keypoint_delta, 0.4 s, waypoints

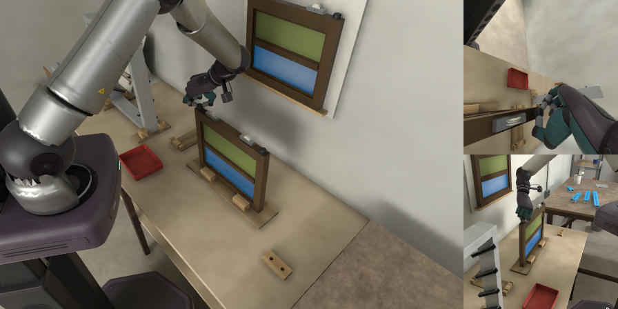R -105 559 836, -3 92 39, -100 -2 -4, 6, tips 18 32 106, 18 60 108, 6 45 62, -10 43 56, -22 42 51. Camera 845, 0 68 73, 100 0 0

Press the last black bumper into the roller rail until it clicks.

R500513500494501500506501500t501513494i503486492m500500500r500500500l501499500
